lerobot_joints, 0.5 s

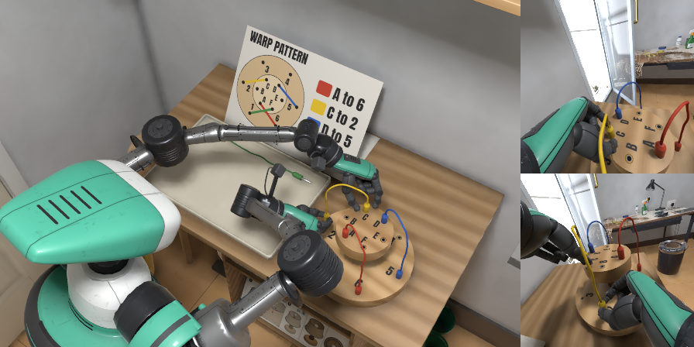R joints 132 20 -126 113 -116 99 20, 564 -139 99, 75 -4 -66, -5 -100 0, 1, tips 16 35 124, 17 58 125, 7 45 63, -10 43 56, -22 42 51. L joints 107 0 -85 53 106 -45 13, 623 -211 170, -18 -44 -88, -74 65 -17, 14, tips 15 -26 124, 15 -68 126, 6 -43 74, -10 -40 66, -21 -39 59. Torso joints 158. Base. Camera -52 -639 1356, 38 45 -80, 72 -69 -5
{"right_j1.pos": 131.9, "right_j2.pos": 20.1, "right_j3.pos": -126.1, "right_j4.pos": 113.4, "right_j5.pos": -115.5, "right_j6.pos": 99.3, "right_j7.pos": 19.6, "right_grip.pos": 1, "right_thumb_x.pos": 16.0, "right_thumb_y.pos": 34.8, "right_thumb_z.pos": 124.2, "right_index_x.pos": 16.8, "right_index_y.pos": 57.6, "right_index_z.pos": 125.1, "right_middle_x.pos": 6.5, "right_middle_y.pos": 44.9, "right_middle_z.pos": 62.8, "right_ring_x.pos": -9.7, "right_ring_y.pos": 42.9, "right_ring_z.pos": 55.9, "right_little_x.pos": -21.8, "right_little_y.pos": 41.7, "right_little_z.pos": 50.9, "left_j1.pos": 107.0, "left_j2.pos": 0.4, "left_j3.pos": -85.1, "left_j4.pos": 53.4, "left_j5.pos": 106.1, "left_j6.pos": -44.9, "left_j7.pos": 12.8, "left_grip.pos": 15, "left_thumb_x.pos": 14.6, "left_thumb_y.pos": -26.3, "left_thumb_z.pos": 123.8, "left_index_x.pos": 14.9, "left_index_y.pos": -67.7, "left_index_z.pos": 125.5, "left_middle_x.pos": 6.4, "left_middle_y.pos": -43.0, "left_middle_z.pos": 73.6, "left_ring_x.pos": -10.0, "left_ring_y.pos": -40.1, "left_ring_z.pos": 66.1, "left_little_x.pos": -21.4, "left_little_y.pos": -39.0, "left_little_z.pos": 59.2, "t1.pos": 157.9, "forward.pos": 0.0, "left.pos": 0.0, "turn_left.pos": 0.0}

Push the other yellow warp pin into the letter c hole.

{"right_j1.pos": 131.9, "right_j2.pos": 20.2, "right_j3.pos": -126.1, "right_j4.pos": 113.4, "right_j5.pos": -115.6, "right_j6.pos": 99.2, "right_j7.pos": 19.6, "right_grip.pos": 0, "right_thumb_x.pos": 19.7, "right_thumb_y.pos": 60.8, "right_thumb_z.pos": 113.2, "right_index_x.pos": 20.8, "right_index_y.pos": 31.5, "right_index_z.pos": 112.0, "right_middle_x.pos": 6.5, "right_middle_y.pos": 44.6, "right_middle_z.pos": 63.0, "right_ring_x.pos": -9.8, "right_ring_y.pos": 43.2, "right_ring_z.pos": 55.8, "right_little_x.pos": -21.5, "right_little_y.pos": 41.7, "right_little_z.pos": 50.9, "left_j1.pos": 107.2, "left_j2.pos": 0.6, "left_j3.pos": -82.3, "left_j4.pos": 49.1, "left_j5.pos": 107.9, "left_j6.pos": -48.5, "left_j7.pos": 7.9, "left_grip.pos": 14, "left_thumb_x.pos": 14.5, "left_thumb_y.pos": -26.5, "left_thumb_z.pos": 123.8, "left_index_x.pos": 14.7, "left_index_y.pos": -67.2, "left_index_z.pos": 125.5, "left_middle_x.pos": 6.3, "left_middle_y.pos": -43.4, "left_middle_z.pos": 73.6, "left_ring_x.pos": -10.1, "left_ring_y.pos": -40.0, "left_ring_z.pos": 65.8, "left_little_x.pos": -21.2, "left_little_y.pos": -39.1, "left_little_z.pos": 58.7, "t1.pos": 157.9, "forward.pos": -0.1, "left.pos": 0.0, "turn_left.pos": 0.0}
